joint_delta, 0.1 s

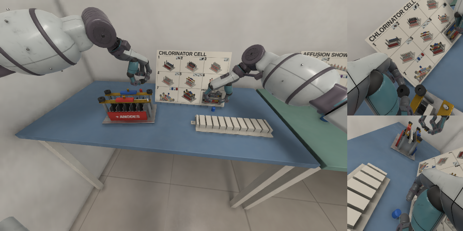R joints 118 24 -73 72 109 -79 -56, 834 15 56, 1 0 -100, -20 98 0, 19, tips 25 31 133, 25 86 135, 9 54 93. L joints 138 77 -87 117 78 -71 35, 701 375 163, 0 0 -100, -99 13 0, 13, tips 24 -34 133, 27 -80 136, 9 -55 79. Torso joints 275. Camera 258 31 413, 71 28 -65, 37 -93 0

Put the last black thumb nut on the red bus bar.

R497500499499499502498500t500500500i500500500m500500500 L498504502547486486549487t500495498i501506498m500500500 T504
